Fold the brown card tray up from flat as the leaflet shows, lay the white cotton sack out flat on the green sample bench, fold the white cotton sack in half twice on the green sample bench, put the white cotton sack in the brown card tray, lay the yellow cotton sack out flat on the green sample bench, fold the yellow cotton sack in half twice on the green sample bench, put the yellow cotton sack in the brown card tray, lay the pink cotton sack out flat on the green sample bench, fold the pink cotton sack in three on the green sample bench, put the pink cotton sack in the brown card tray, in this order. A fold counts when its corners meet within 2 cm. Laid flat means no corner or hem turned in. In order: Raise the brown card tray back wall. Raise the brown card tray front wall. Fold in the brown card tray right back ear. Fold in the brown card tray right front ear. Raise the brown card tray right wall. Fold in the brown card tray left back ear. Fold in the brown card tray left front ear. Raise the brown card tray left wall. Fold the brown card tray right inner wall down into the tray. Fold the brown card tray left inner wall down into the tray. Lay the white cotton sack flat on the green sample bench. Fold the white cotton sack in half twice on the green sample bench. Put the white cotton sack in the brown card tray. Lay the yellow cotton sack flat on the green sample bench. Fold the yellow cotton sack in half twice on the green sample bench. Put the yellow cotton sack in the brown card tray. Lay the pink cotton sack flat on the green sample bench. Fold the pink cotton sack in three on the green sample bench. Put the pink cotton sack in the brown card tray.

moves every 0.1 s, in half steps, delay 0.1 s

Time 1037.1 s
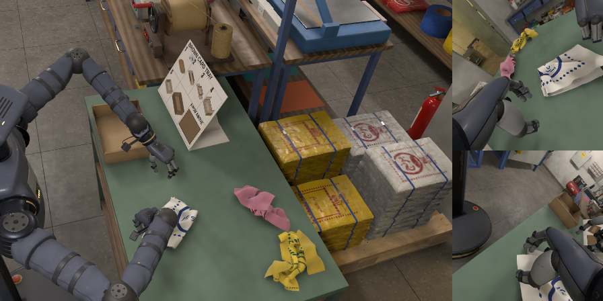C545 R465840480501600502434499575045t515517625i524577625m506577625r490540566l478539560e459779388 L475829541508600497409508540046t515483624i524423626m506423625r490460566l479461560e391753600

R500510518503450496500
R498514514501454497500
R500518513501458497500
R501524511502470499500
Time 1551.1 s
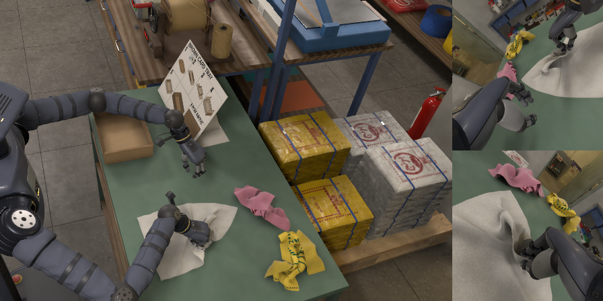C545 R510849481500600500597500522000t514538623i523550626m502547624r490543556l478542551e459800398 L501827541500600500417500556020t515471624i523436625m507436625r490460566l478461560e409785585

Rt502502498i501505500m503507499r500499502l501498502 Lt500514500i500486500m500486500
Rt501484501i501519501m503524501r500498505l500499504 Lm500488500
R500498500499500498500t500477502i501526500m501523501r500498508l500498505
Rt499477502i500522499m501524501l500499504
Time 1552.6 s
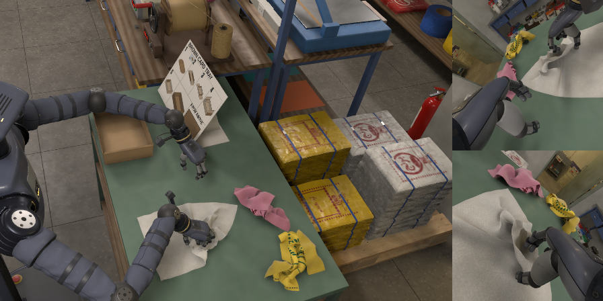C545 R510848481500600500597500522049t515515625i524578625m506578625r490541566l478539559e459800398 L501827541500600500417500555048t515485624i524422625m507422625r490460566l478461560e409785585

R495444496500498500500 L449492470500472500500e473484534
R491430487 L430490455500460500500e472488532
R476440470500494500500 L422498439500452500500
R457470446501486502500e474474432 L423512425501450502500
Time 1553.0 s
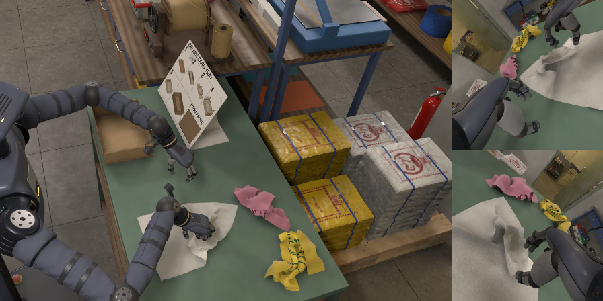C545 R509836479501600500597499524049t515515625i524578625m506578625r490541566l478539559e460795396 L489825534500600500406500534048t515485624i524422625m507422625r490460566l478461560e404783591

R444496425501482502500e456474410 L427524418499450503500
R439506416500480500500 L430526415498448501500
R437510416498480501500 L430528415501448502500
R436508418499480503500 L429528417501450502500
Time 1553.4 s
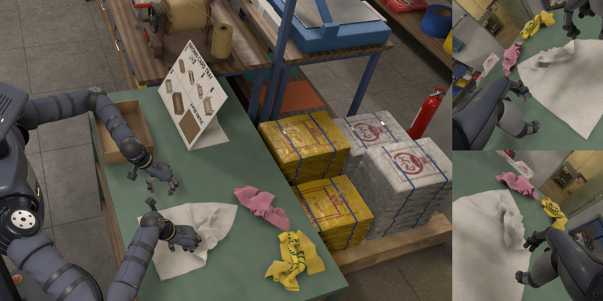C545 R496835463501600500593499537049t515515625i524578625m506578625r490541566l478539559e451790379 L473830516500600499400500496048t515485624i524422625m507422625r490460566l478461560e406787588

R443508428501482502500 L436524427500456500500
R456506444501488502500 L450520442500466500500e535522437
R471504465500492500500 L470514464501478502500
L488506486501490502500
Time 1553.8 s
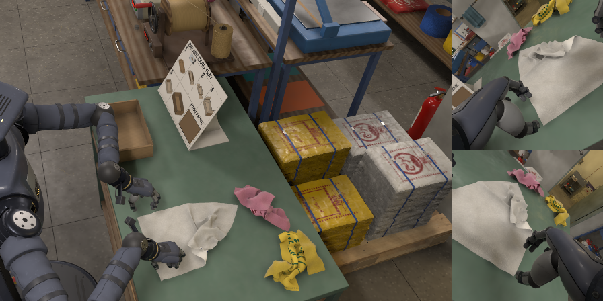C545 R485836449500600500588500547049t515515625i524578625m506578625r490541566l478539559e436782362 L460835502501600499405501467048t515485624i524422625m507422625r490460566l478461560e415793574

R499502498
R501500502
hold
R504510503 L504510500
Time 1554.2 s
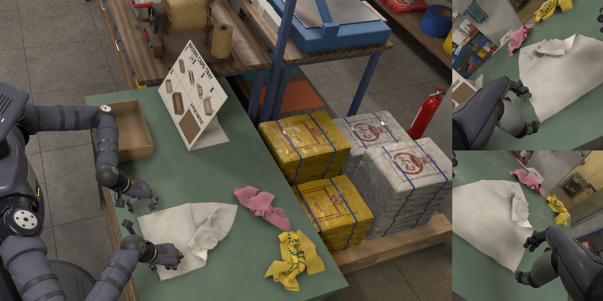C545 R484836448500600500588500548049t515515625i524578625m506578625r490541566l478539559e434781360 L460835501500600500406500465048t515485624i524422625m507422625r490460566l478461560e416794571

R509530509500502500500 L511532503500498500500
R512548514 L516552505
R512558514500502500500 L516564505500498500500
R509554509 L511556503
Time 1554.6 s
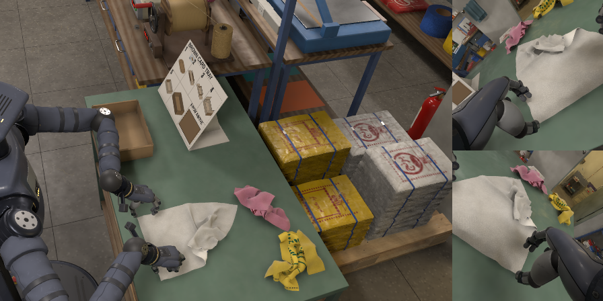C545 R486844450500600500588500547049t515515625i524578625m506578625r490541566l478539559e436784362 L462843502500600500407500464048t515485624i524422625m507422625r490460566l478461560e415797571

R504538503 L503538501
R500518500500500500500 L500520500
hold
hold
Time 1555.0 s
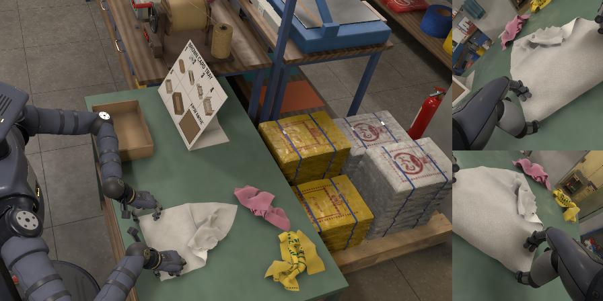C545 R487851451500600500588500547049t515515625i524578625m506578625r490541566l478539559e437788364 L463851502500600500407500464048t515485624i524422625m507422625r490460566l478461560e413801570

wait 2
R498502501 L500502500
R498504501m501500500 L500504500
R500506500 L500508500
R500506500m501501500 L500510500
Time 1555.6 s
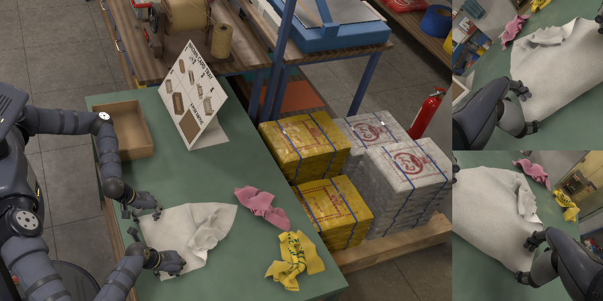C545 R487851451500600500589500546048t515515625i524578625m506578625r490541566l478539559e437788364 L463851502501600500407500464048t515485624i524422625m507422625r490460566l478461560e413802570

R500506500 L497510499
Rt500501499 Lm500499501
hold
L500510500
Rm499501501
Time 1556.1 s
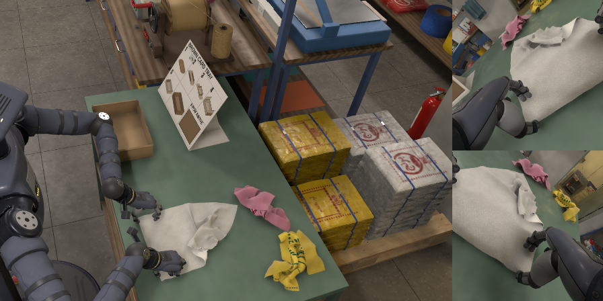C545 R487851451501600500589500546047t515516624i524578625m507578625r490541566l478539559e437788364 L463851502501600500407501464048t515485624i523422625m506422625r490460566l478461560e413802570

R500506500t500504500i500495500m499496500 Lt500495500i500505500m500504500
R500508500
Rt500504500m500496500
Rt500504500i500496500m500496500 Li500504500m500504500
Ri500496500 Lt500495500i500504500m500504501
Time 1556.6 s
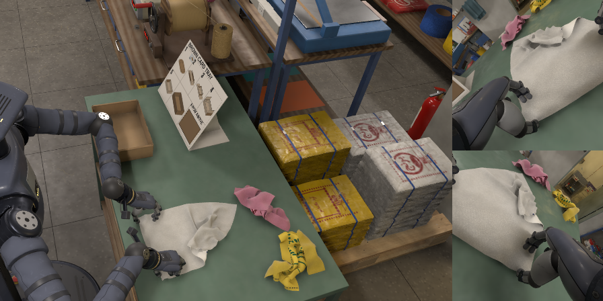C545 R487851451501600500589499546040t515519624i524575625m506574625r490541566l478539559e437788364 L463851502501600500407501464043t515483624i524426625m506426625r490460566l478461560e413802570

Rt500503500i500496500m500496500 Lt501500500i500504500m500504501
Rt500503500i500496500m500496500 Li500504500m500504500
R502510499t500503500i500496500 Li500504500m500504500
Rt500504500i500496500m500496500 Li500504500m500504500
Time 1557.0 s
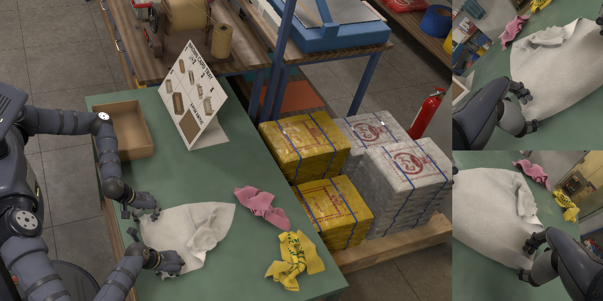C545 R487851451501600500589499547034t515522624i524570625m506570625r490541566l478539559e437788364 L463851502501600500407501464038t515483624i524430625m506431625r490460566l478461560e413802570

Ri500496500 Li500504500m500504500
R501508497t500505500i500497500m500497501 Li500504500m500504500
Rt500505500i500497501m500497501 L500512500i500504500
Rt500505500i500497501m500496501 Li500504501m500503501
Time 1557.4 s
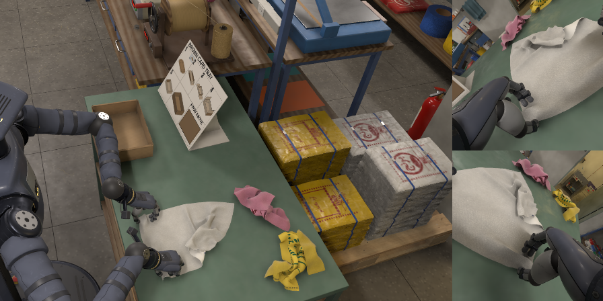C545 R487851451500600500589500547028t515523624i524566625m506566625r490541566l478539559e437788364 L463851502501600500407501464034t515483624i524434625m506435624r490460566l478461560e413802570

Rt500505500i500496500m500496500 Lm500503501
Rt500505500i500494500m500495500 Li500504500m500504500
Rt500504500i500494500m500495500 L497512499501500502500i500506500m500505500
Rt500505500i500495500m500496500 Lm500504500
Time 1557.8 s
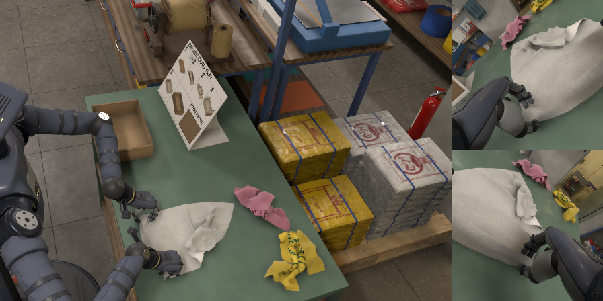C545 R487851451501600500588499547016t515530624i524561625m506561625r490541566l478539559e437788364 L464851502502600500407501464029t515483624i524439625m506440625r490460566l478461560e413802570

Rt500505500i500495500m500495500 Li500505500m500504500
Rt500505500i500495500m500496500 Li500505500m500504500
Rt500506500i500495500m500495500 L498510501i500505500m500504500
Rt500507500i500494500m500495500 Li500505500m500504501
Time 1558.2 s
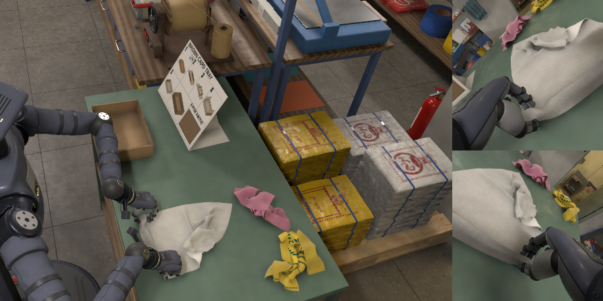C545 R487851451501600500589500547007t515533625i524554626m506555625r490541566l478539559e437788364 L464851502502600500407502464022t515483624i523447625m506446625r490460566l478461560e413802570

Rt500504499i500494499m500495500 Li500505499m500504500
Ri500494499m500494500 Lm500504500
Rt500507498i499498499m500498499 Lt500493500i500501500m500499500
Rt500514497i498496499m500497498r500500499 Lt500485499i499503499m500502499r500500499l501500499
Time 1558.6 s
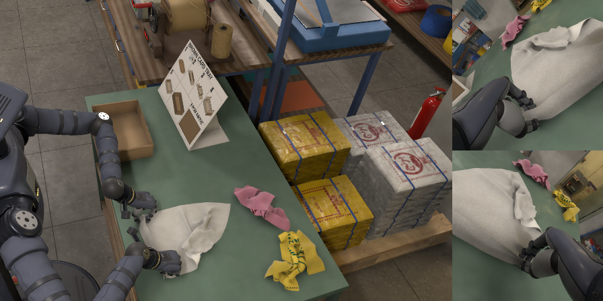C545 R487851451500600500588500547002t515533625i525550626m506551626r490541566l478539559e437788364 L463851502501600500407501464015t516482624i523453625m506452624r490460566l478461560e413802570

R499508498t501523493i497493497m499494496r500500497l500500498 L498508501t501476496i497507497m499506497r500500497l501500497
R502504499t503529489i496488495m499490494l501500497 L501504502t502473493i496511495m499510495
R503496501r500500497 L504494503t502478493m499510496r500500497
R502472499r500500497l501501498 L503470501r500500497l500500498
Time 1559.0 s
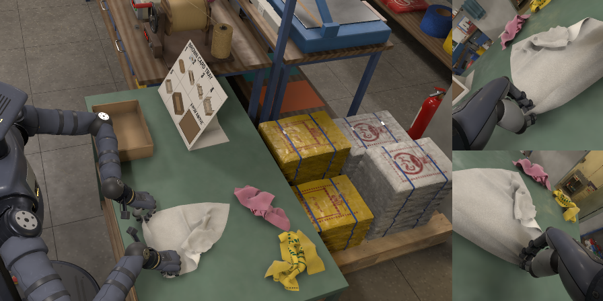C545 R487851451500600500588500547000t515536625i524551626m506551625r490541564l478539558e437788364 L463851502501600500407500464001t515470623i522455624m506455623r490460564l479461558e413802570

R502448499l501500498 L500448500l500500498
R500446500r500500497l500500498 L497446499t503479493r499500497l500500498
R498460501l500500498 L497460499r499500497l500499498
R500478500r500501497l500500498 L500480500l500499498
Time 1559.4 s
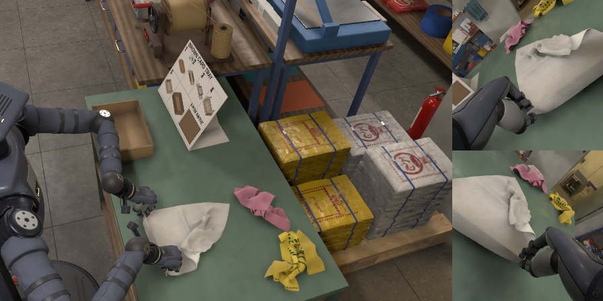C545 R487842451500600500589500546000t515537625i524550625m507551625r490540560l479540555e437785364 L463842502501600500407501464000t515470623i519454624m505457623r490460560l479460555e415799570

Rl500501498 L503494501r500499498l500499498
Rr500501498l500501498 Lr500499498l500499498
hold
Rr499501499l500501499 Lr500499499
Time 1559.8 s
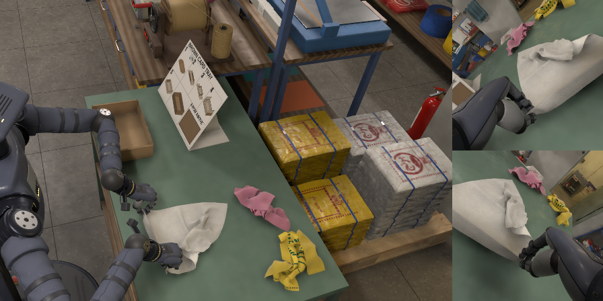C545 R487839451500600500589500546000t515537625i524550625m507551625r490541557l479541552e437784363 L464840502501600500407501464000t515470623i519454624m505457623r490459557l478459552e415798570

Rl500501499 Lr500498499
Rr499501499 L500500500
Rr500501499
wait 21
R500478509 L500478509e502482508
R500454518 L500454518500502500500e502466517
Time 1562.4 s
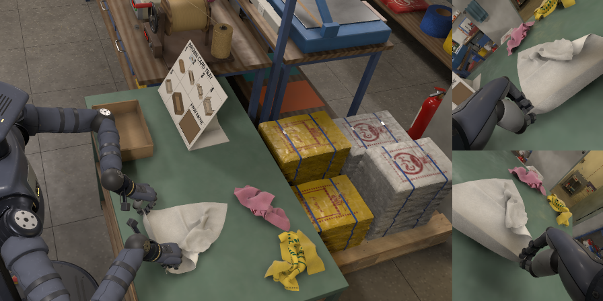C545 R487839451500600500589500546000t515537625i524549625m507551625r490543556l478542551e437784363 L463839502501600500407500464000t515470623i519454624m505457623r490457556l478459551e415798570

R500428527500498500500 L501426529501504502500
R499408534 L503408537501506502500
R500398536 L504398538501506502500
R498398537498498501500 L502398539501506502500e493440530
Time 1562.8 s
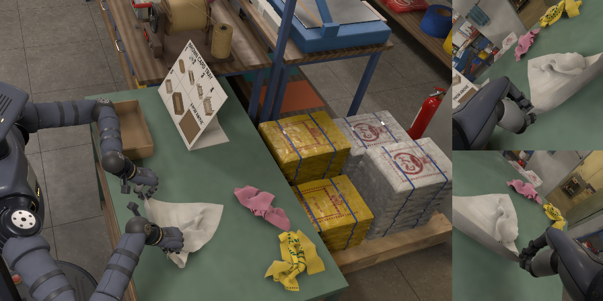C545 R487822457500600500588500547000t515537625i524549625m507551625r490543556l478542551e442783367 L464822509500600500406500467000t515470623i519454624m505457623r490457556l478459551e415789575

R496400536499496503500 L498398537499508503500e489416535
R493400535 L497398538499508503500e484412535
R486400534499498503500e543466550 L490398537499508503500e475410535
R480400535497498504500 L485400537497508504500e473422527
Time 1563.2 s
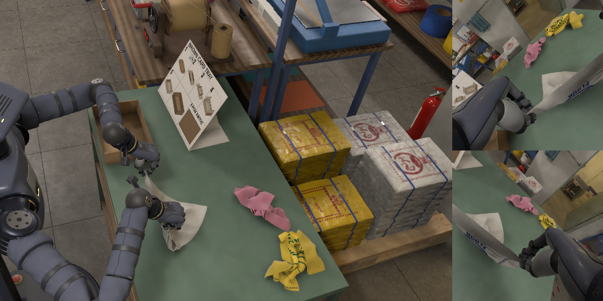C545 R486800465499600500587501549000t515537625i524549625m507551625r490543556l478542551e451780376 L464800517499600500404499472000t515470623i519454624m505457623r490457556l478459551e413773583

R478398536497498504500t503526489 L482398536497508504500e467424528
R476400537497496504500 L481400537498508505500e464426525
R475400535500496504500 L480400535498508505500e463432521
R469404532498496505500e517426547 L474402533498508505500e460432518
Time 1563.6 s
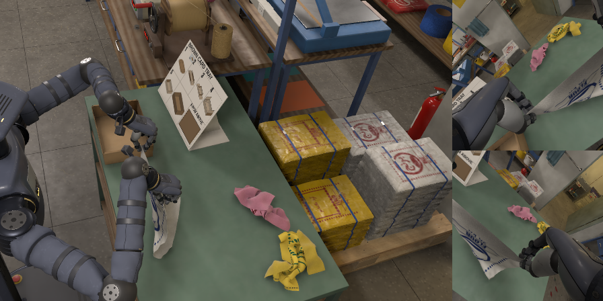C545 R481778472496600498586504551000t515538625i524550625m507551625r490543556l478542551e460770389 L460778525495600499403495478000t515470623i519454624m505457623r490457556l478459551e406756589

R455412525497494508500e502404530 L458410528496508509500e454438519
R439418522497494511500e489400519 L441416521495508512500e448438517
R429424518497492515500e481404516 L428424517493508513500e443438516
R424432514495492516500e474408511 L424432514494508514500e440444515
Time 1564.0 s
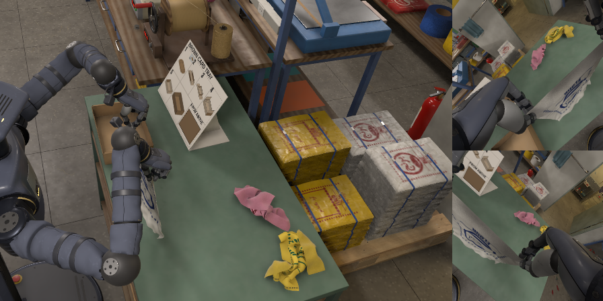C545 R470759478489599495583512554000t515538625i524550625m507551625r490543556l478542551e462751396 L449759530489599496402488484000t515470623i519454624m505457623r490457556l478459551e396742593

R415456505494494519500e469424500 L415458505493506517500e440454515
R408484495493494522500e479454497 L408484495490506521500e448476517
R407508489494494523500e490482498 L407506489489506523500e461498520
R412526486493496522500 L413526488491504522500
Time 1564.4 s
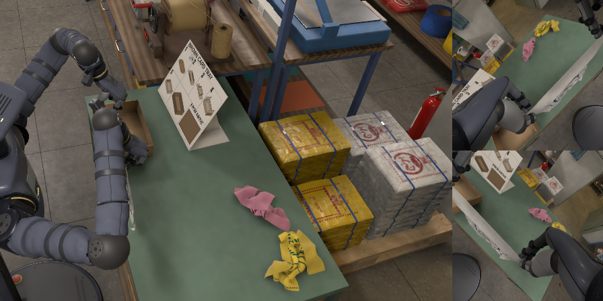C545 R450752478475596490578526557000t515538625i524550625m507551625r490543556l478542551e456735398 L429751531476597491404475490000t515470623i519454624m505457623r490457556l478459551e383732597

R435556486494498519500 L434556489492502520500
R456580489495498516500 L456580489494500514500
R475580490497498513500 L475578490497500511500
R486562494497500508500 L486560494497500508500
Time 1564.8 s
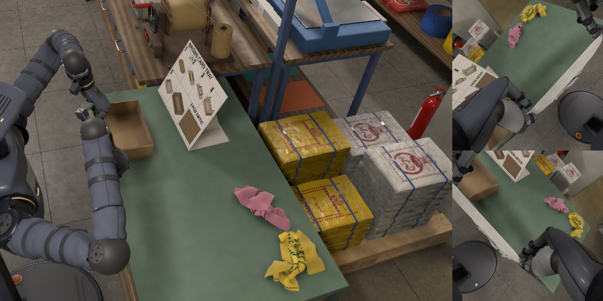C545 R436764476464592485573538557000t515538625i524550625m507551625r490543556l478542551e457738396 L416764528464592487407463493000t515470623i519454624m505457623r490457556l478459551e379737601

R494532496 L492532497
R497510499 L496510500
hold
hold
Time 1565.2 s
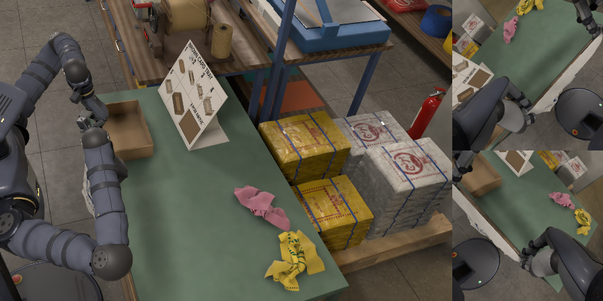C545 R435770475462591485572540557000t515538625i524550625m507551625r490543556l478542551e458742395 L414770527462591486408460493000t515470623i519454624m505457623r490457556l478459551e378741603

hold
hold
hold
L501500502
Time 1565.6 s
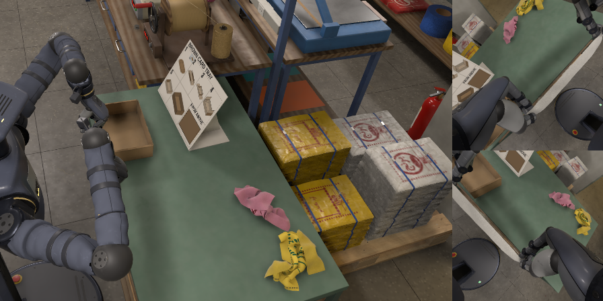C545 R435770475462591485572540557000t515538625i524550625m507551625r490543556l478542551e458742395 L414770527462591486408460493000t515470623i519454624m505457623r490457556l478459551e379741603

L503500501
hold
hold
R499500498
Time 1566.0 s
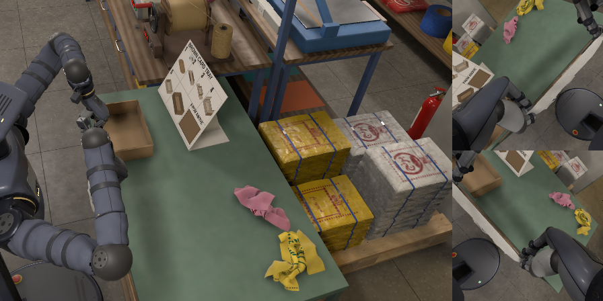C545 R435770475462591485572540557000t515538625i524550625m507551625r490543556l478542551e458742395 L415770528462591486408460493000t515470623i519454624m505457623r490457556l478459551e379741603

hold
hold
hold
hold
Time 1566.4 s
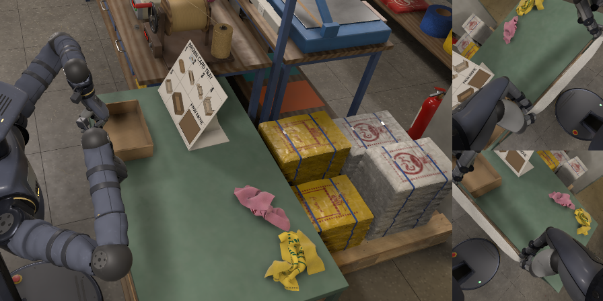C545 R435770475462591485572540557000t515538625i524550625m507551625r490543556l478542551e458742394 L415770527462591486408460493000t515470623i519454624m505457623r490457556l478459551e379741603

hold
hold
hold
hold
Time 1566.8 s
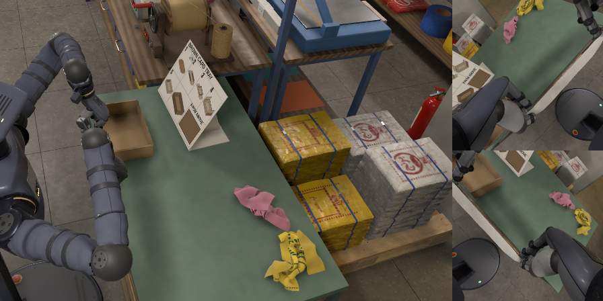C545 R435770475462591485572540557000t515538625i524550625m507551625r490543556l478542551e458742394 L415770527462591486408460493000t515470623i519454624m505457623r490457556l478459551e379741603

hold
hold
hold
hold
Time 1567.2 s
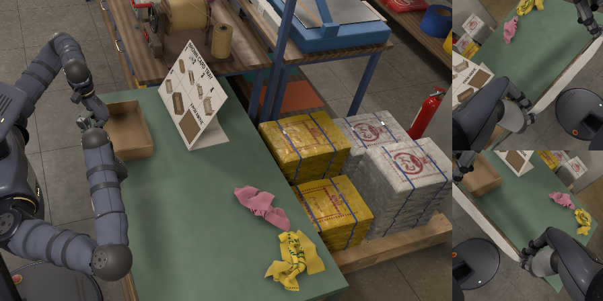C545 R435770475462591485572540557000t515538625i524550625m507551625r490543556l478542551e458742394 L415770527462591486408460493000t515470623i519454624m505457623r490457556l478459551e379741603

hold
hold
hold
hold
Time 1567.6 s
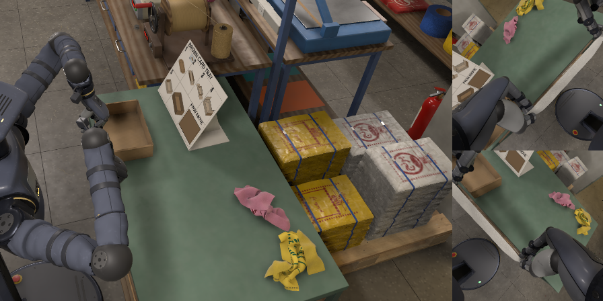C545 R435770475462591485572540557000t515538625i524550625m507551625r490543556l478542551e458742394 L415770527462591486408460493000t515470623i519454624m505457623r490457556l478459551e379741603

hold
hold
hold
hold
